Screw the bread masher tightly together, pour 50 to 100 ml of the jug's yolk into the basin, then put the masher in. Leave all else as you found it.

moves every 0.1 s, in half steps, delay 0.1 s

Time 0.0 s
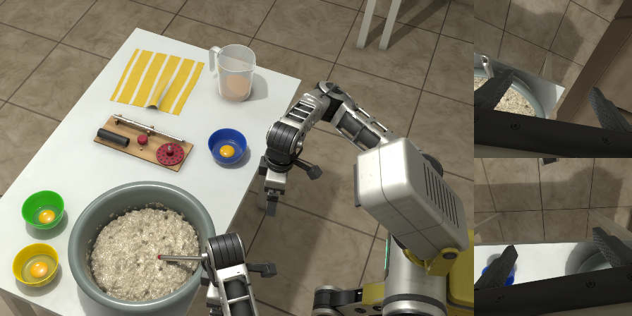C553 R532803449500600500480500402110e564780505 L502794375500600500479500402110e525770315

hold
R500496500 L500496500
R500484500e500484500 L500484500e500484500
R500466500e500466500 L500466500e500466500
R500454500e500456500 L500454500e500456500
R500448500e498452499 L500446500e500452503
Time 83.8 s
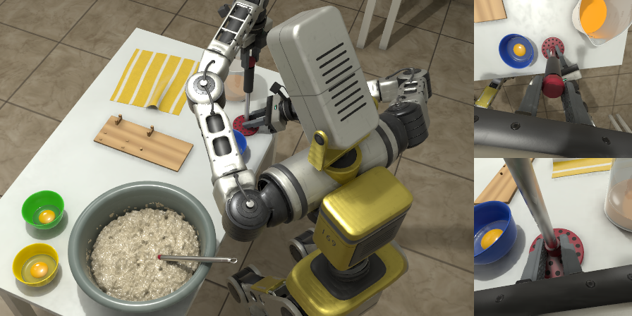C553 R515846542414550508509500600021e629793532 L517784542500600500568500573031e489746477

L500502500500608500500
L500502500500584500500
L500502500500542500500
hold
hold
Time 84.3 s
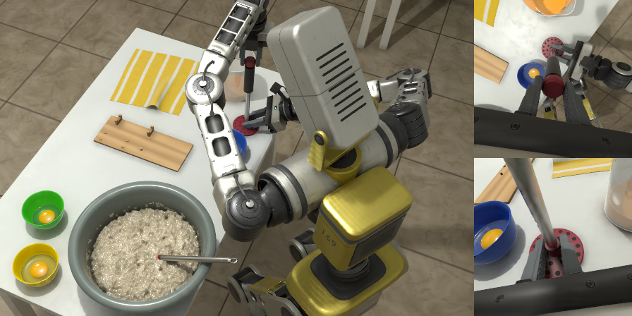C553 R515846542414550508509500600021e630793532 L517784542500600500600500492031e489747477

L500500500500498500514
hold
hold
hold
L500500500500492500500
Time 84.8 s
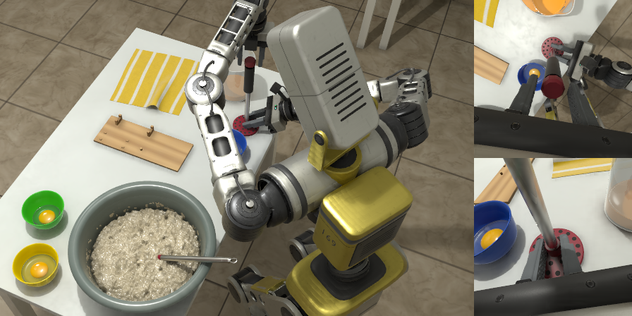C553 R515846542414550508509500600021e630793532 L517784542500600500600500492044e489747477

L500500500500454500500e500494500
L500500500500414500500
L500500500500396500500
L500502500500392500500
L500500500500392500500e502494501
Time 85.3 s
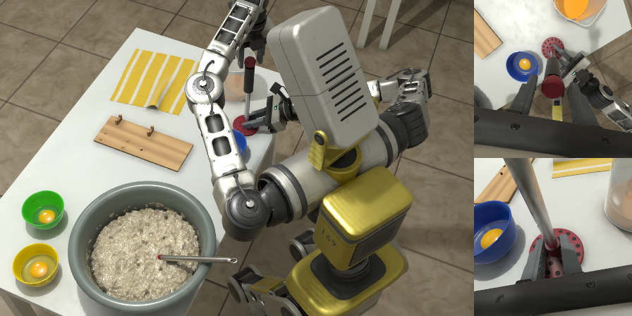C553 R515846542414550508509500600021e630793532 L517784542500600500590500544044e489746477

L500498500500392500500
L499498502500392500500
L500502500498392499500
L500502500498392499500e502498501
L500500500500390500500
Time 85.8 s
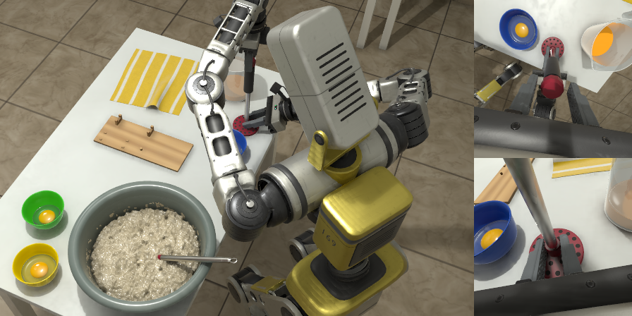C553 R515846542414550508509500600021e630793532 L517784542500600500509500600044e489746477

L500498500499390502500
L500500500500392500500e500496500
L500502500500392500500
L498500499500392500500
L500500500500392500500
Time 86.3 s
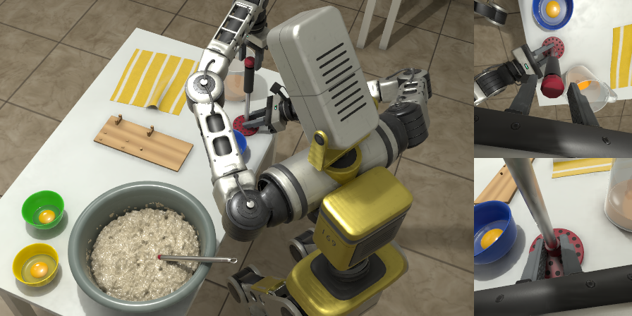C553 R515846542414550508509500600021e630793532 L517784542500600500419500559044e489745477

L500500500500392500500e500496500
L501500498498392499500
L500500500500390500500
L500500500500390500500e500494500
L500500500500392500500
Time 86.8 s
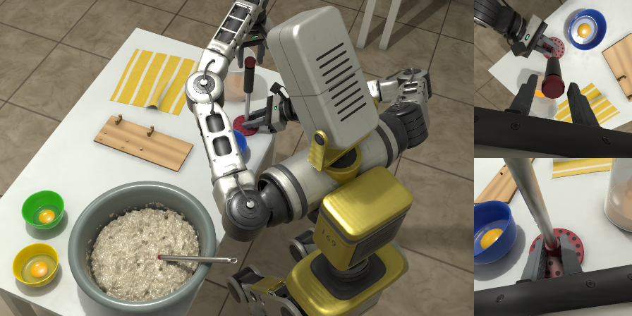C553 R515846542414550508509500600021e630793532 L516784542500600500408500461044e489745477

L500498500500392500500
L500500500500400500500
L500500500498438499500
L500500500498478499500
L500500500500496500500
